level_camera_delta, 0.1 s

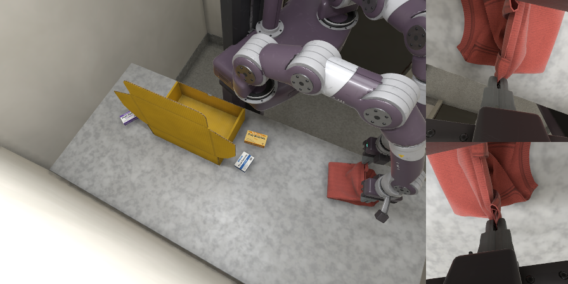R 424 944 203, -5 100 1, 97 5 -23, 4. L 457 946 336, -5 100 1, -97 -5 24, 3. Base. Camera 1047, -8 91 41, 100 8 0

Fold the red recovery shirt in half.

R512514497500500500496 L512513498500500501497 B500500500
